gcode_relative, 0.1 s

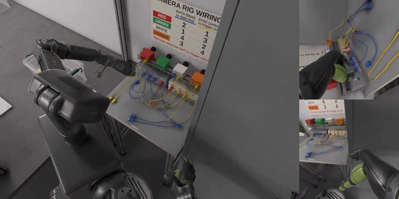R 312 -144 136, -14 61 -78, 98 22 0, 96, tips 15 -12 123, 21 106 124, 4 106 125, -13 107 122, -28 104 102. L 440 479 108, 64 21 -74, -31 95 0, 13, tips 15 -27 125, 15 -66 126, 7 -44 74, -10 -40 66, -21 -40 60. Base. Camera 61 -356 1085, 30 50 -81, 85 -53 -1

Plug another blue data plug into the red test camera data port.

T2 G91 G1 X0.2 Y-0.6 Z-1.6 A0.1 B0.2 C-0.1 S12.8
